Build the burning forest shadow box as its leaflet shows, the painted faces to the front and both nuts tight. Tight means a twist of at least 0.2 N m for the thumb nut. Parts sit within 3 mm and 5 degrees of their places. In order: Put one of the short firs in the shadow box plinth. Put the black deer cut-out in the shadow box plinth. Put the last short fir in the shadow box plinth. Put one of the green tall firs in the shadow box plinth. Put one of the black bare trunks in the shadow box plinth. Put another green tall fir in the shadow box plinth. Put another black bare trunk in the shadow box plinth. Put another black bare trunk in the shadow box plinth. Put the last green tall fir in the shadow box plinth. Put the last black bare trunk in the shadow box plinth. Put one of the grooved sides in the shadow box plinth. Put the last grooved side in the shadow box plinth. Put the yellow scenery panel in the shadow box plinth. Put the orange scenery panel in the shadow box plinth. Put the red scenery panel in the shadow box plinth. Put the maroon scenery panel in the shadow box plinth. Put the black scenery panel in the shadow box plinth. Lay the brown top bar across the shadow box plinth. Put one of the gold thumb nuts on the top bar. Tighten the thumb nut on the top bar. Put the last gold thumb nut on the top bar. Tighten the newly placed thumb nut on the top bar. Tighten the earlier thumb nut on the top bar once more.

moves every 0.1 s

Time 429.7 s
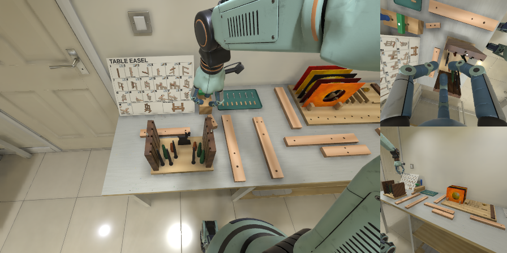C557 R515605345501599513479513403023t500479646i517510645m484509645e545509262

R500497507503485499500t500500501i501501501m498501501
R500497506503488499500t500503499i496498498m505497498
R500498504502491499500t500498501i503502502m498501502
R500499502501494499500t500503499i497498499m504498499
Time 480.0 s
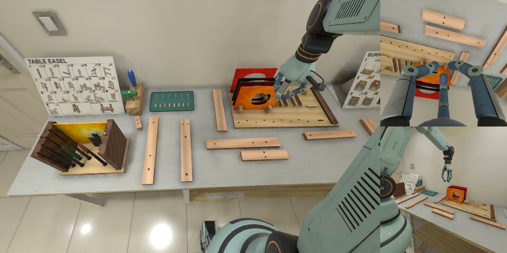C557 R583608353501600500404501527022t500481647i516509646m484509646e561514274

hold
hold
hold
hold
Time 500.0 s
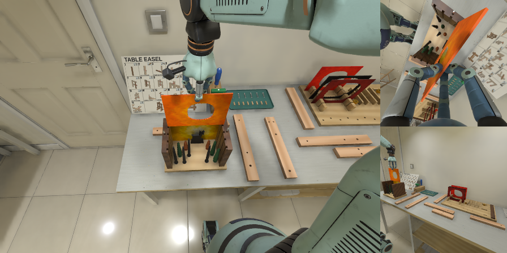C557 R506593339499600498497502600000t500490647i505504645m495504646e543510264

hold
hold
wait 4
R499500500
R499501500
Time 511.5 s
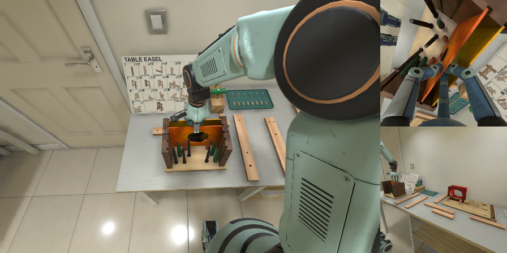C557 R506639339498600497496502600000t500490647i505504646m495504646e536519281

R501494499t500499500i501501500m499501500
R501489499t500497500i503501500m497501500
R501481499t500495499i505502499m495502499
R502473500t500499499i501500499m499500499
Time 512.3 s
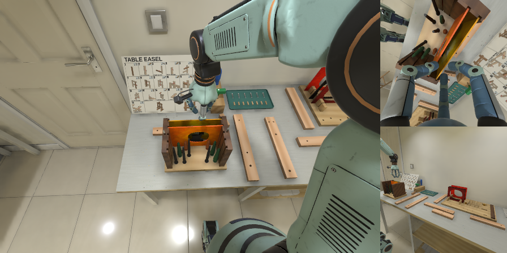C557 R512617342498600498496502600023t500480647i516510646m484510647e541514272

R532480514503500499500
R539489514504501499500i501500500m499500500
R543493514505501499500
R543493513506500499500
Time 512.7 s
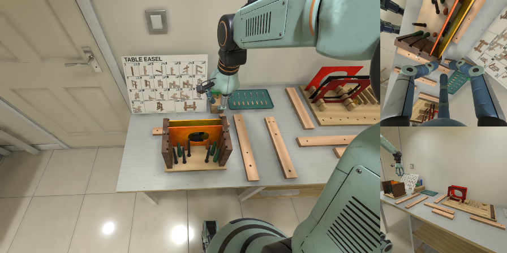C557 R529611348498600505497495600025t500480647i517510647m483510647e547512269

R541493513506500499500
R539493512505501499500
R534495510504501499500
R529497508503500499500
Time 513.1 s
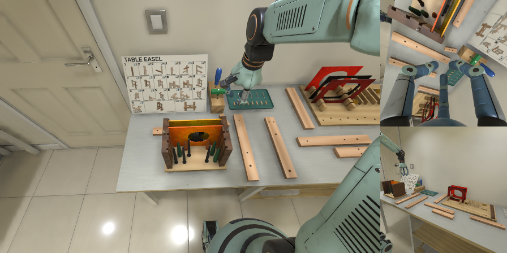C557 R543609352499599511498489599025t500480647i518510646m482510647e551511267

R520497506503500499500
R513497505
R507499502
hold
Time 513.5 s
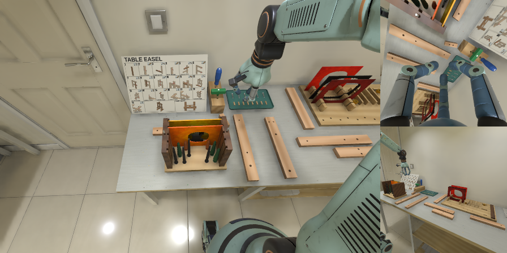C557 R550608355499599513497487599025t500480647i518510646m482510647e552511267

hold
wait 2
B500498500
B500495500
B501493500
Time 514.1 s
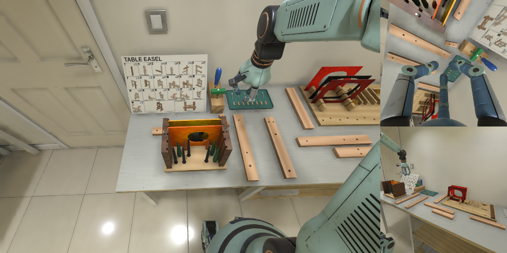C557 R550608354500599513497487599025t500480647i518510646m482510647e553510266

B501491500
B501488500
B501486500
B501485500
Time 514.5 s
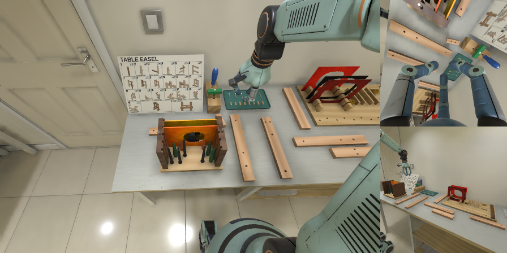C557 R550608354500599513497487599025t500480647i518510646m482510647e553510267

B502482500
B502480500
B502478500
B502476500
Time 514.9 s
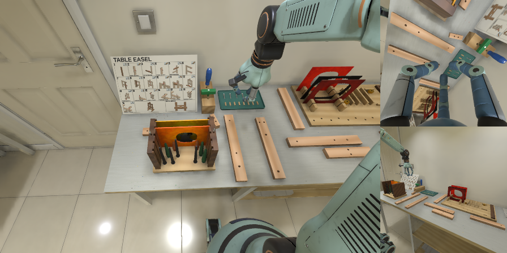C557 R550608354500599513497487599025t500480647i518510646m482510647e554510266

B502474500
B502472500
B502471501
B503470501
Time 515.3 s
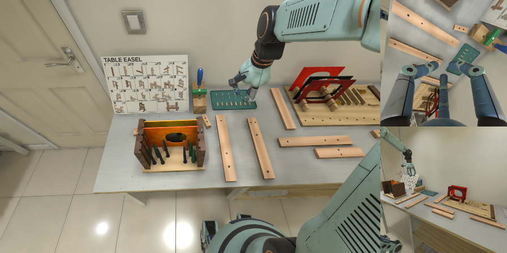C557 R550608354500599513497487599025t500480647i518510646m482510647e552511267

B503468500
B503466500
B503465500
B503464500
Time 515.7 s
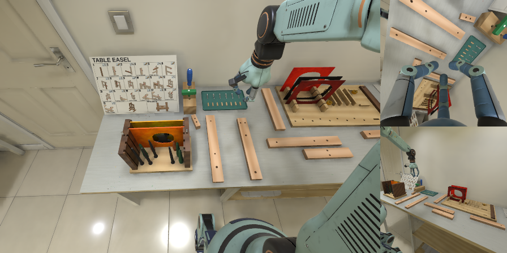C557 R550608354500599513497487599025t500480647i518510646m482510647e552510267

B503463500
B503462500
B503462500
B503460500
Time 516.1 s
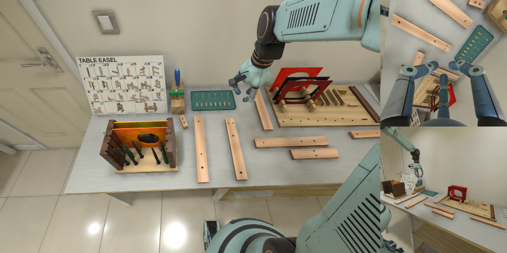C557 R550608354500599513497487599025t500480647i518510646m482510647e555511267

B503460500
B504460500
B504460501
B503460501
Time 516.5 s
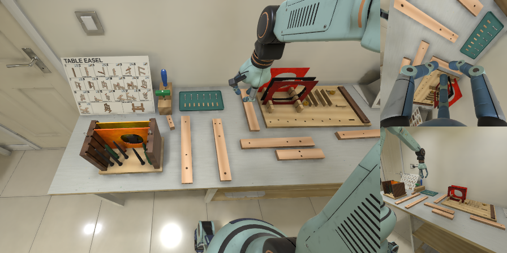C557 R550608354500599513497487599025t500480647i518510647m482510647e552511267

B503460500
B503460500
B504459500
B504460500
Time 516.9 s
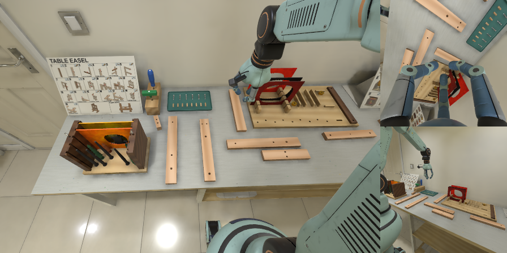C557 R550608355500599513497487599025t500480647i518510646m482510647e552511267

B503461500
B503462500
B503463500
B503464500
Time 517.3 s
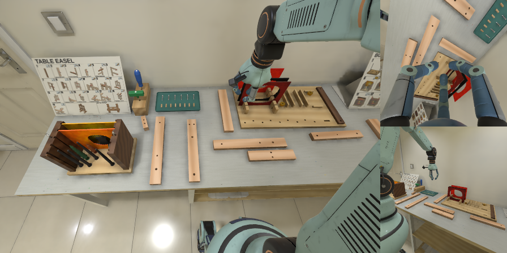C557 R550608355500599513497487599025t500480647i518510646m482510647e553511267

B503465501
B503466501
B503468500
B503468500
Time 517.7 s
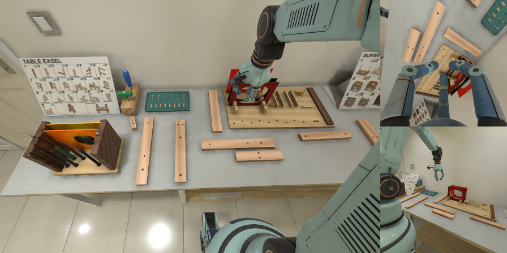C557 R550608355500599513497487599025t500480647i518510646m482510647e554511267

B502470500
B502472500
B502473500
B502475500
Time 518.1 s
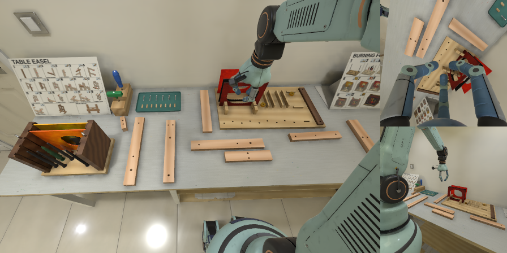C557 R550608355500599513497487599025t500480647i518510646m482510647e552511267

B502477500
B502480500
B502482500
B501483500
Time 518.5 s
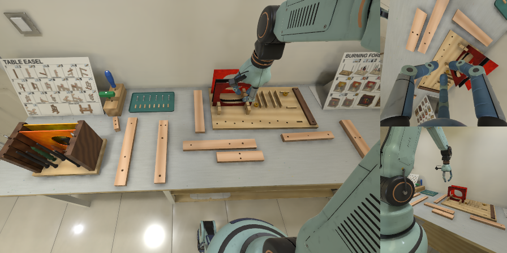C557 R550608355499599513497487599025t500480647i518510646m482510647e552511267

B501485500
B501488500
B501490500
B501492500
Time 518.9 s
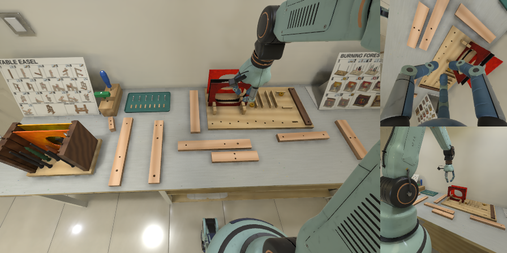C557 R550608355499599513497487599025t500480647i518510646m482510647e553511267

B500495500
B500497500
hold
hold
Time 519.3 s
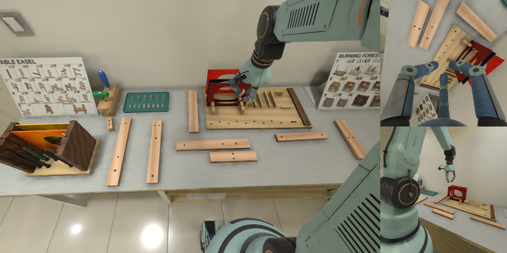C557 R550608355500599513497487599025t500480647i518510646m482510647e552511267

hold
hold
hold
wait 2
R501501506
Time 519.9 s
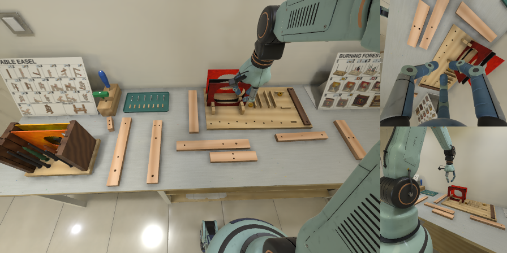C557 R550608354500599513497487599025t500480647i518510646m482510647e552511267

R502503513501500500500
R501506520502500500500
R500507525502500500500
R500509533503500500500
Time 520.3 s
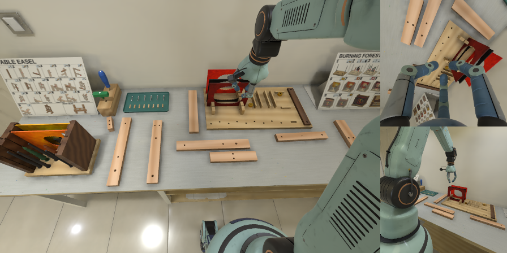C557 R551610362500599515497485599025t500480647i518510646m482510647e552513273

R501510541504501500500
R501511545504501500500
R501511546504500500500
R501511546505500500500
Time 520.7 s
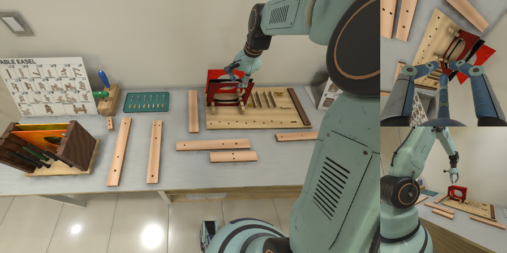C557 R551615381500598519498481598025t500480647i518510646m482510647e552522288

R501512547505500500500
R501512547505500500500
R501511547505500500500
R500511547505500500500
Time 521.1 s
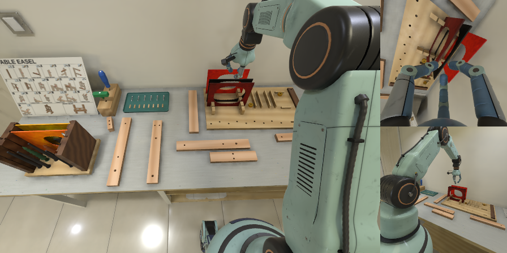C557 R552620401500597525498475597025t500480647i518510647m482510647e553535302

R500511546505501500500
R500512543504501501500
R501514539504500500500
R500518532
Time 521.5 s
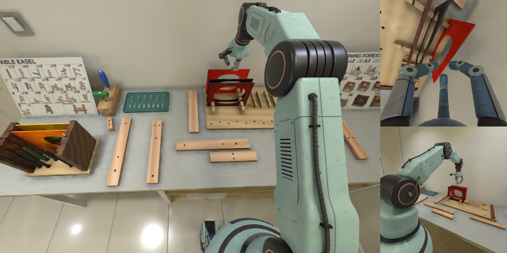C557 R553625420500596530499470596025t500480647i518510647m482510647e553553315

R498520524
R498517517
R500511512
R500505506
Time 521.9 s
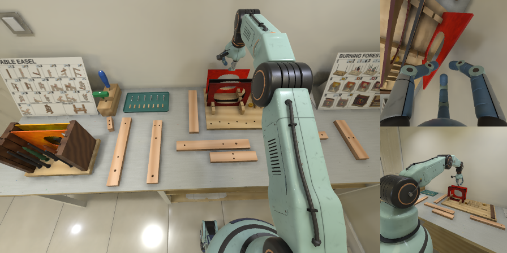C557 R552632428500595531499469595025t500480647i518510647m482510647e553569322

R500502502
hold
hold
hold
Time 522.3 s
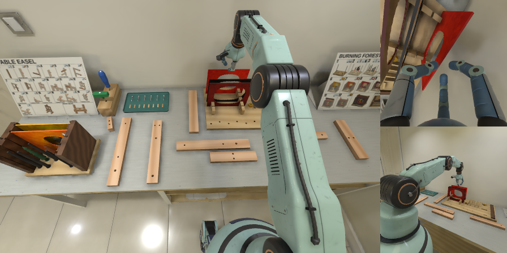C557 R552632429500595531499469595025t500480647i518510647m482510647e552569322

hold
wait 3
R501503501
R503506501501501501500
R502509501
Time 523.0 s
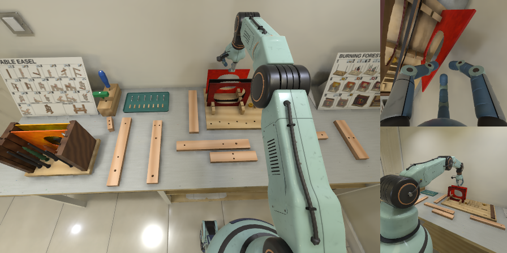C557 R553634429500595532499468595025t500480647i518510647m482510647e553569322

R501509501
R499510501
R499509500
R499508499
